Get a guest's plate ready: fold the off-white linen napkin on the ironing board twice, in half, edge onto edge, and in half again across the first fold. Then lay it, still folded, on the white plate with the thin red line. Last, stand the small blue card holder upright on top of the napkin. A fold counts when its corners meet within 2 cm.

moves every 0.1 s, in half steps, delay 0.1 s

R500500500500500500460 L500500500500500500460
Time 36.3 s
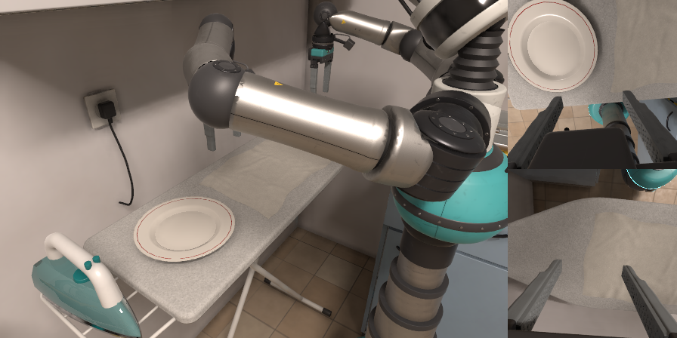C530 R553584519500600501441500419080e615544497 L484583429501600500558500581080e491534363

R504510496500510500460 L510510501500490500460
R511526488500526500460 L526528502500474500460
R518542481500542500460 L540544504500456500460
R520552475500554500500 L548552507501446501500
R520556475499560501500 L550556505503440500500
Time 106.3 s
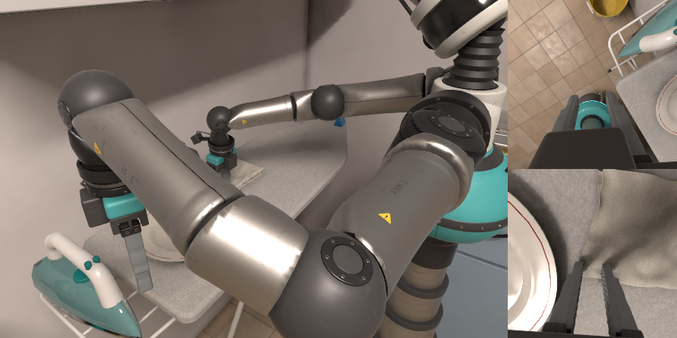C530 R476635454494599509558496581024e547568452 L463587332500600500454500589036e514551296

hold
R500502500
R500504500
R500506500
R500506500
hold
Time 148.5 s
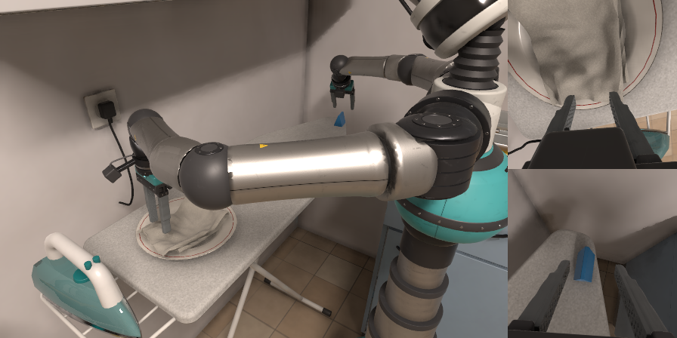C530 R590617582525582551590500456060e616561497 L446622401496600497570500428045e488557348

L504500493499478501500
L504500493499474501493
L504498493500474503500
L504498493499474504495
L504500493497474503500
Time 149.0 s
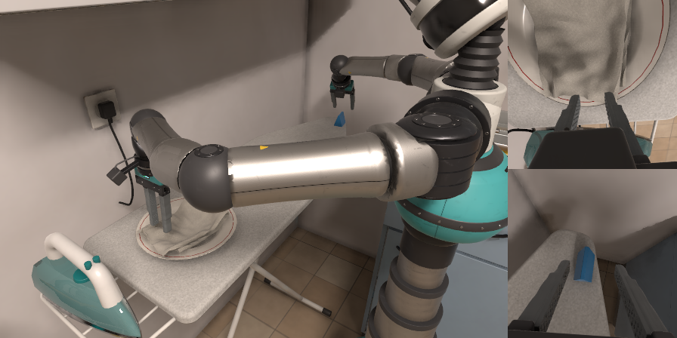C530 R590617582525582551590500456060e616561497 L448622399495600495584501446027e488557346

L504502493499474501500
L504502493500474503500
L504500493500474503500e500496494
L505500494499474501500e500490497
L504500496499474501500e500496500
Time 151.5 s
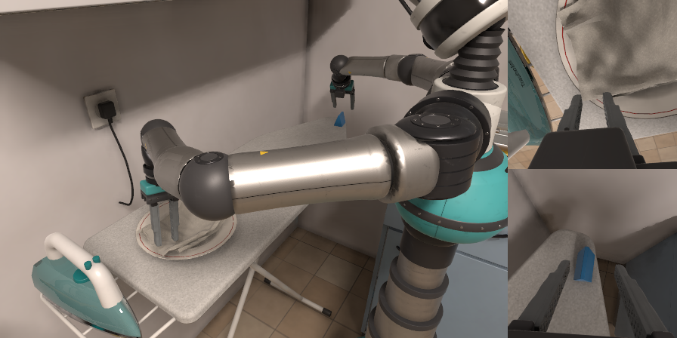C530 R590617582525582551590500456060e616561497 L451627392496598483578513562027e488559345

L503518497499482501500
L501524496
L501526496
L500518497501500501500
hold
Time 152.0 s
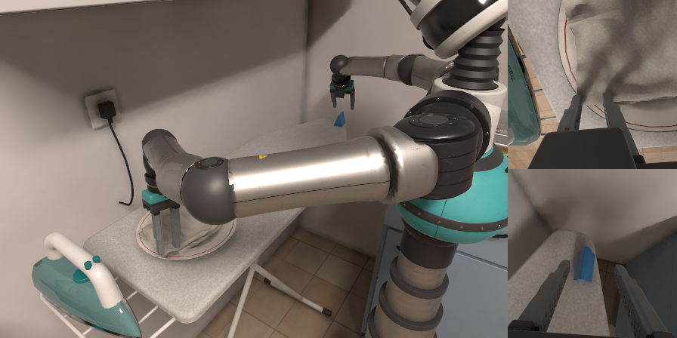C530 R590617582525582551590500456060e616561497 L452632392497598482572514568027e488562345

L500500500
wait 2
L501502501
L501506501
L501506501
L500504500
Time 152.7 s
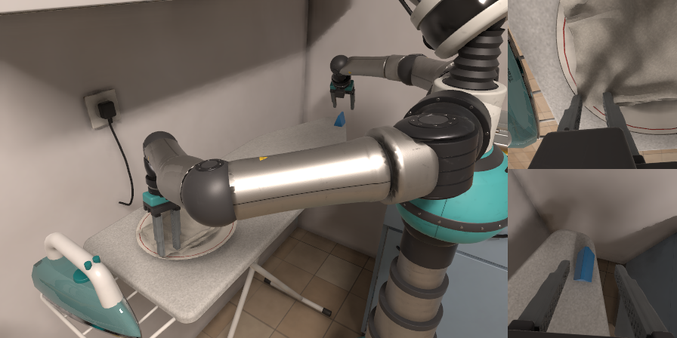C530 R590617582525582551590500456060e616561497 L452633392497598483572514568027e488562345

L500504500
L500504500
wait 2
L501504501500500500493
L504504504
L506504505499500499493
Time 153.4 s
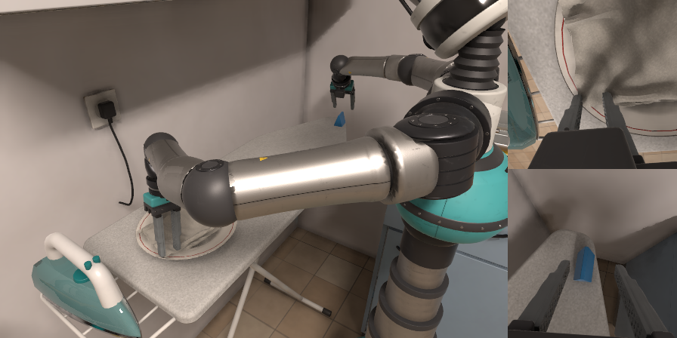C530 R590617582525582551590500456060e616561497 L452633392496598483572514568020e488562346

L507504504
L506504503500500500494
L506504503
L503502503500500500497
L504504504
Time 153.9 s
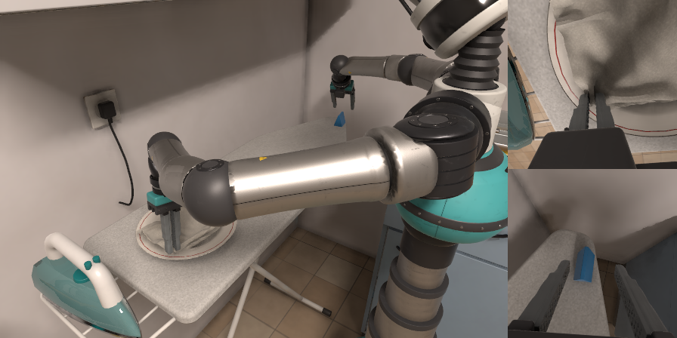C530 R590617582525582551590500456060e616561497 L454634394497598483572514568006e488562346

hold
hold
L501502499500500500497
L501502499500500500504
L500504500500500500504
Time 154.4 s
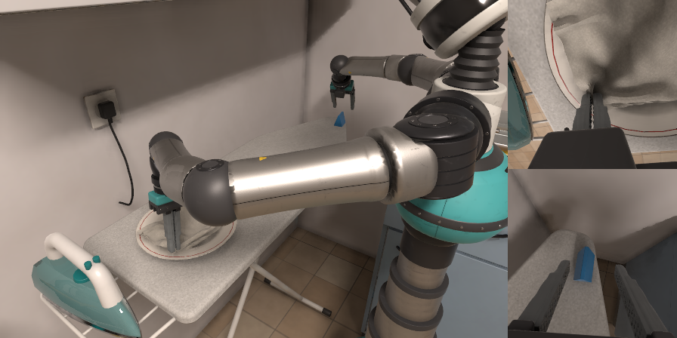C530 R590617582525582551590500456060e616561497 L454634394497598483572514568003e488563346

hold
hold
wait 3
L500496500
L500490500
hold
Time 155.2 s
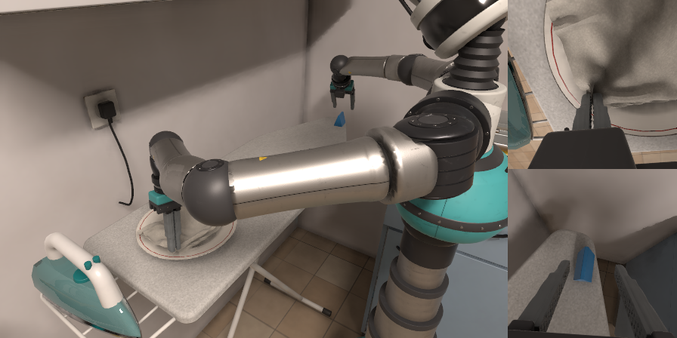C530 R590617582525582551590500456060e616561497 L454633394497598483572514568003e488562346

hold
hold
hold
L500500500500500500511
hold
hold
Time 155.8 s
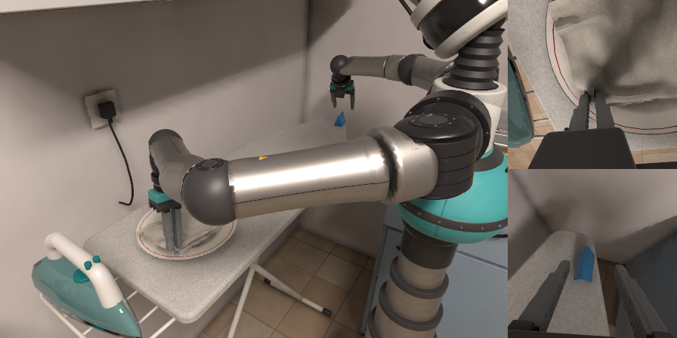C530 R590617582525582551590500456060e616561497 L454632394497598483572514568014e488562346

hold
L500496500
L499482501
L499468507
L496460516506496500500
L495458526513492498500
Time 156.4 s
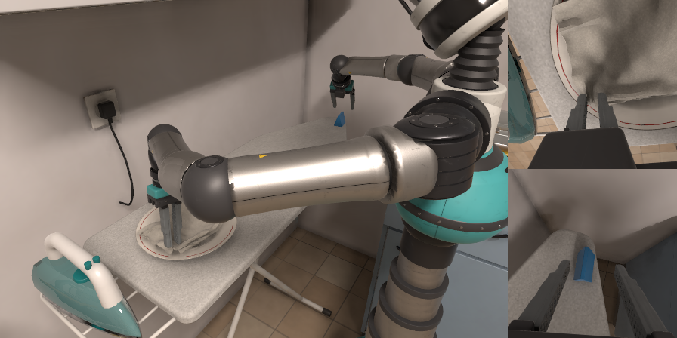C530 R590617582525582551590500456060e616561497 L454628395497599483572514568014e488560347

L491462536517488497500
L492472544517488497500
L490482548516490498500
L490490543514490500500
L495494526508494500500
